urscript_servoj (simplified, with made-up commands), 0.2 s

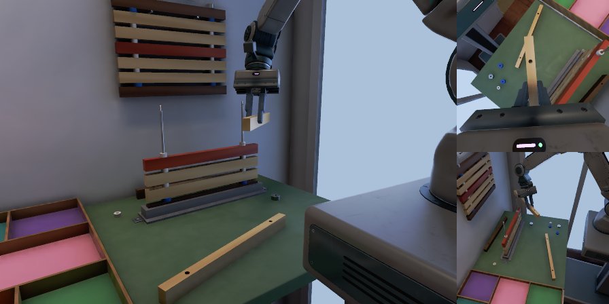R joints 1 34 1 94 17 72 34, 534 61 238, -32 28 -91, 67 74 -1, 17. Torso joints 580. Base. Camera -103 461 315, 87 -45 -21, -46 -89 -1
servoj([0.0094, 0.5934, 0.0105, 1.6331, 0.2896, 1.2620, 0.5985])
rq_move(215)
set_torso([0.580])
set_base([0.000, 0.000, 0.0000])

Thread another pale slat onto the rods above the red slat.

servoj([-0.0356, 0.5493, 0.0026, 1.6041, 0.3583, 1.2772, 0.7747])
rq_move(254)
set_base([0.000, 0.000, 0.0004])
